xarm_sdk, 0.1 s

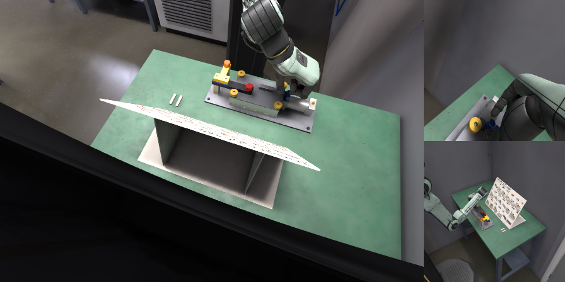R 470 228 901, -1 4 -100, -13 99 4, 14, tips 19 33 148, 20 79 150, 8 52 89, -13 48 80. Base. Camera 914 135 1405, -37 -14 -92, -33 94 -1
arm.set_servo_cartesian([469.7, 228.3, 901.1, 177.5, -0.4, -172.2])
arm.set_gripper_position(103)
arm.move_thumb(19.1, 32.5, 148.3)
arm.move_index(20.3, 79.3, 149.9)
arm.move_middle(8.3, 52.0, 89.1)
arm.move_ring(-13.4, 48.3, 79.7)
base.move(0.0, 0.0, 0.0)

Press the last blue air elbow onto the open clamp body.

arm.set_servo_cartesian([469.7, 228.3, 908.0, 177.5, -0.4, -172.2])
arm.set_gripper_position(102)
arm.move_thumb(19.1, 32.4, 148.2)
arm.move_index(20.9, 78.3, 149.8)
arm.move_middle(8.2, 51.4, 88.4)
arm.move_ring(-13.3, 48.3, 79.8)
base.move(-0.2, 0.0, 0.0)
